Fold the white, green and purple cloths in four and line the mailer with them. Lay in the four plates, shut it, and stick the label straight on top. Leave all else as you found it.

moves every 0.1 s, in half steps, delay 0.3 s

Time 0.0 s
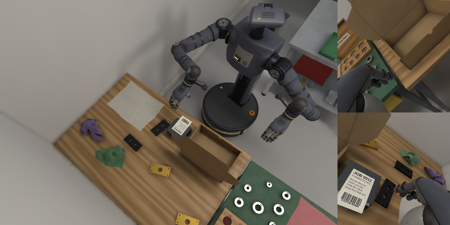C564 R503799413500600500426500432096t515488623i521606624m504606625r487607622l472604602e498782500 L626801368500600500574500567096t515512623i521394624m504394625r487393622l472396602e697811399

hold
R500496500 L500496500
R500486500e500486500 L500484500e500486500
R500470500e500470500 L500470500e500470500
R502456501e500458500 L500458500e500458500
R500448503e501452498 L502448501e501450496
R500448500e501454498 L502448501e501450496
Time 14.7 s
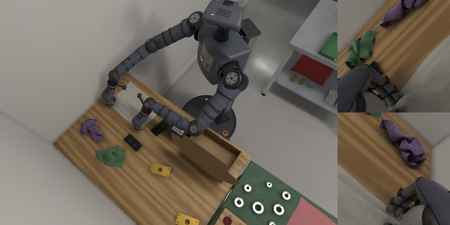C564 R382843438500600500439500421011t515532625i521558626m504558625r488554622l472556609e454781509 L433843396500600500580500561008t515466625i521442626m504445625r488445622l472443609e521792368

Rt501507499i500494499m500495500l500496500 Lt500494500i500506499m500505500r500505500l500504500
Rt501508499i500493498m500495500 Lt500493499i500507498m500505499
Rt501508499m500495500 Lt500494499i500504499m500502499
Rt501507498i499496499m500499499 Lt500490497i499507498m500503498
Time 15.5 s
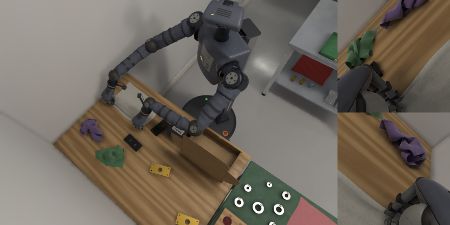C564 R382843438500600500439500421000t514538625i521551626m504550625r488547622l472549609e454781509 L433843396500600500580500560000t515462625i521448626m504450626r487453622l472451609e521792368

R499504502t502518494i499490496m501496498 L501506498t501483494i498510496m501505498
R499500504t503526489i499486494m501494497 L501502498t502475490i498515494m501507497
R500490506t504532485i499483492m501492495 L503494503498498499500t503469485i498518492m501509495
R502480507t504533485m501492496 L506484505t503468485
R505474510499500502500 L508476509499500502500i497519492
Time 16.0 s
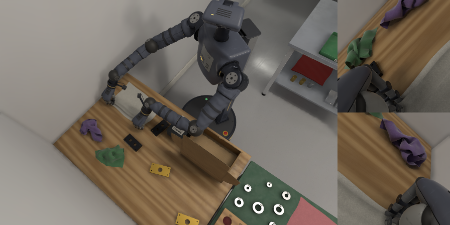C564 R382843438500600500439500421000t514539625i520550625m504550626r488547622l472549609e454781509 L433843396500600501580499560000t515461625i521448626m504451626r487453622l472451609e521792368

R508472512497500503500i499482492 L511474509497500503500
R510474516493500505500 L511476512496500505500
R511476517492500506500 L511476515494500508500
R513480519491500508500 L514478517492500509500
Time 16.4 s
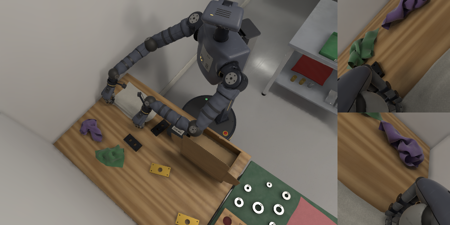C564 R383839439499600499439499421000t514540625i520551626m505550626r488547622l472549609e454781515 L434839398500600500579500561000t515460625i520448626m503452625r487453622l472451609e521792367

R511480517488500508500 L516480519491500511500
R510486516490500505500 L512486513492500509500
R507492511495500503500 L509492508495500506500
R503498505
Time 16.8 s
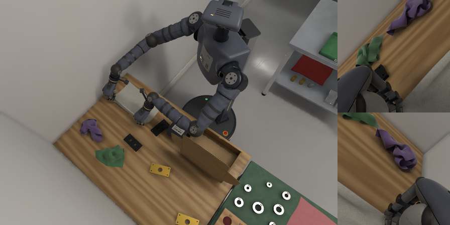C564 R385834442494600493439491421000t515540625i522551626m505550626r488547622l472549609e455783526 L437834401494600495579508561000t515460625i521448626m503452625r487453622l472451609e522792367

R499500502499500502500
L500500500
hold
hold
